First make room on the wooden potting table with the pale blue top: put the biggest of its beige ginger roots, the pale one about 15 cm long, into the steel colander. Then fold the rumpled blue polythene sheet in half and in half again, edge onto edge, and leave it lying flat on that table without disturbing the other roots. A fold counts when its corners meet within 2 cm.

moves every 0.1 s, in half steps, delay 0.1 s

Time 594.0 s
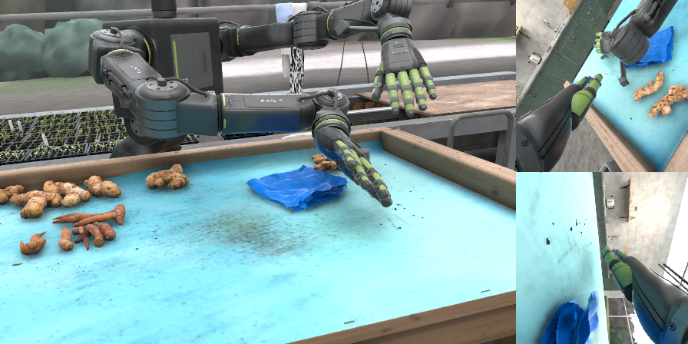C518 R524563408450564442556473422029t556604574i527641599m505654602r483642601l460623585e457530449 L566541472510599499516500599029t555396575i527357597m504347602r482355598l460377585e535502564

R510506499517490487500r500502497
R510506499521490485500r500502497
R510506499521488485500
R510508499521488485500r499502497
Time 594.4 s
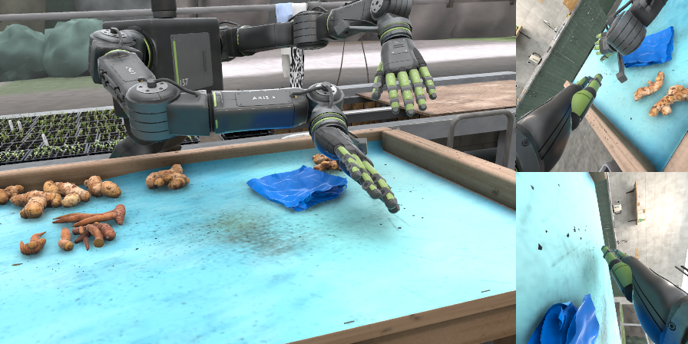C518 R526565408459575448559478422029t556604574i527641599m505654602r483643600l460623585e453530447 L566541472510599499516500599029t555396575i527357597m504347602r482355598l460377585e535502564

R510508499521488485500
R508504498515492489500
R504502500508496492500r500502497
R502500502504498496500
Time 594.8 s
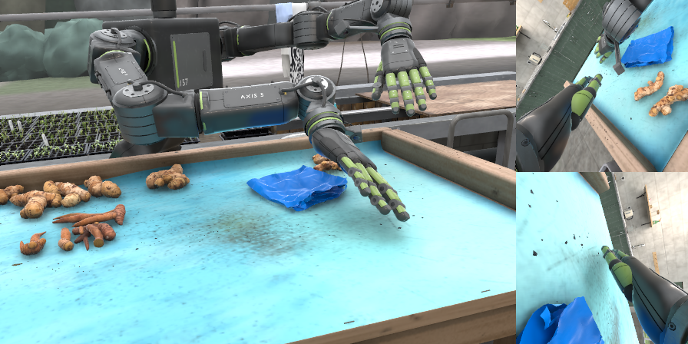C518 R529568407470585457564484425029t556604574i527641599m505654602r482642601l460623585e449531445 L566541472510599499516500599029t555396575i527357597m504347602r482355598l460377585e535502564

R500498502502498498500
Rr500503497
hold
R498496504
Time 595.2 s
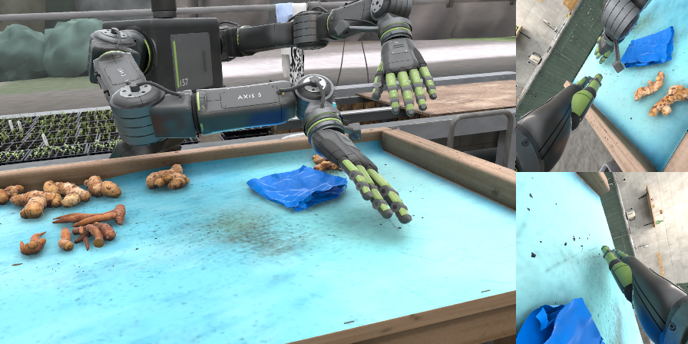C518 R529568407472587458565485425029t556604574i527641599m505654602r483642601l460623585e448531445 L566541472510599499516500599029t555396575i527357597m504347602r482355598l460377585e535502564

R492494506500494498500r500502497
R486490507502488496500r500502497
R475484511506478494500
R469482516508470492500r500502497
